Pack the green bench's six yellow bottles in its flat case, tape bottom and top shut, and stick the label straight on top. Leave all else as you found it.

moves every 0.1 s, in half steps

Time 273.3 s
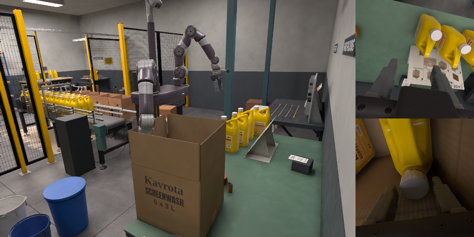C517 R454630480485599508451500413060e459518518 L579570658514599498554495584060e527460669

R522410497494500487500 L576544522491504494500
R539388498490500481500 L595556528488506493500
R548392504489500479500 L596556530488506493500
R548394504492500484500 L595552531490506492500
R543396503495500489500 L590552534491506489500
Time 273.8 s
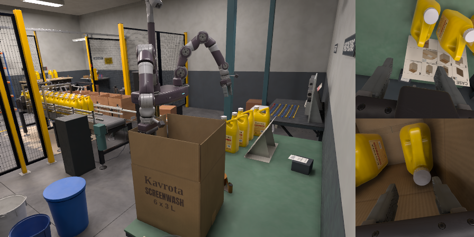C517 R463605480498600500451499413060e460496526 L601584664517598488557500582075e549471672

R534392501496500491500 L589550537491506489500
R525390502494500487500 L587550541491506489500
R514386503491500479500 L587550546491504487500
R508386504488500474500 L585550549491504487500
R508392509488498474500 L583550553492506488500
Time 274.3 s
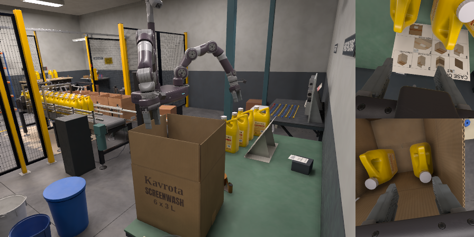C517 R469577480512599492451499413060e458477539 L624598674524595479562502579075e566489681

R516408521489496479500 L582548556494506487500
R537450545493490490500 L582550556493506486500
R556494571498482501500 L577546552494504487500
R563518585500478507500 L549530535496502491500
R561522589499478510500 L519508514
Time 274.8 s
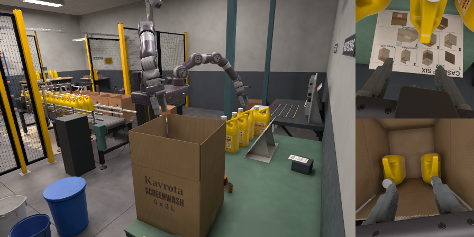C517 R480567493519598488462497408060e460467553 L643610687531591473565501576075e575509690

R551518593499478510500
R544514596499476510500
R537506600497474509500
R535502604497474509500
R530498607497474509500
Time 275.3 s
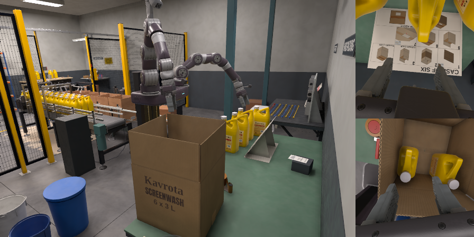C517 R493571518512599489483491402060e466462567 L643610687532591473565500576075e575509691

R524498602498476508500
R511498564499484506500 L498498501
Re503494508
R496500501
hold
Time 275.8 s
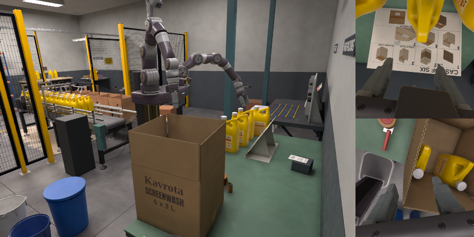C517 R496571532508599488495488401060e467459575 L643610687532591473565500576075e576509691

hold
hold
R497496502
hold
hold
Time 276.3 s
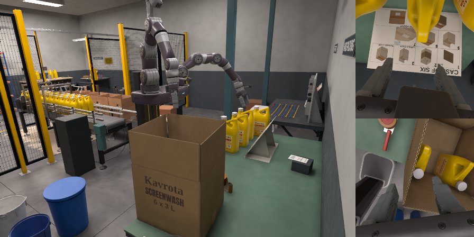C517 R496570532508599488495489401060e466459575 L643610687532591473565500576075e575509691

hold
hold
B495494500
B485485500
B475475499
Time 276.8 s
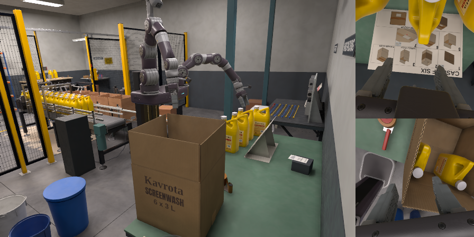C517 R495571532508599488495489401060e463459574 L641611686532591473565500576075e572509690

L483488497 B467466499
B461459499
B457456499
B457456498
B460459499
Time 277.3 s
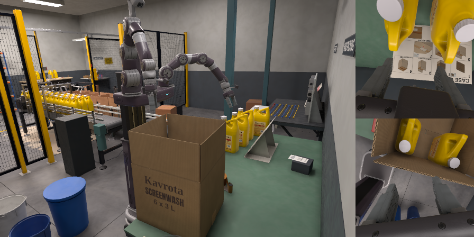C517 R463570525509599489494489401060e434459568 L611609679532591473566499575075e544509683

B466465499
B474473499
B484483499
hold
hold
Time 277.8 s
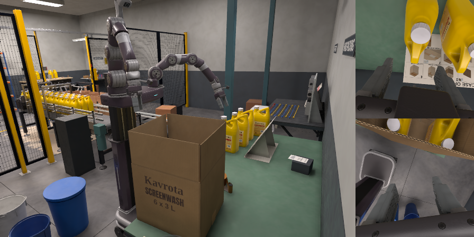C517 R445570521509599489494489401060e418459564 L594609675533590473566499575075e528509679

hold
hold
hold
hold
hold
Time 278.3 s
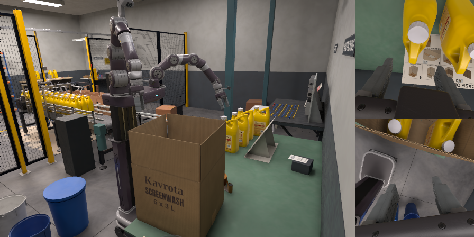C517 R448570522508599488494489401060e418459564 L596610675532591472566500575075e528509679

hold
hold
hold
L495538503500498500500
L492574506
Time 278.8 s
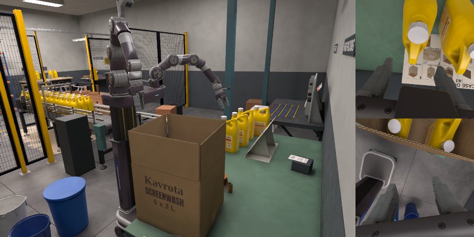C517 R448570521508599488494489401060e418459564 L596613675532591473565500576075e529511680

L492580506500498500500
L493564504
L495552503499498498500
L496546501
L498542501
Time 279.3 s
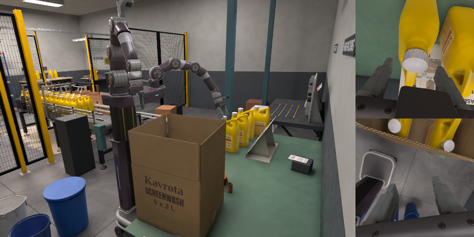C517 R448570522508599488494489401060e418459564 L595630676532591472565501576075e531526681

L498538501
L497522499
L497506499
hold
hold
L497496499500500500460
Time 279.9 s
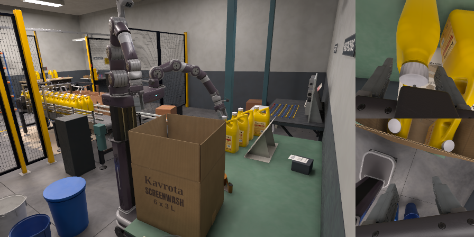C517 R447570522508599488494489401060e418459564 L595636676532590472564500577075e531531681

L497498499500500500460
L497498499500500500460
L497498499502500499460
L497498499502500499490
L497498499500500500490
L497498499500500500490
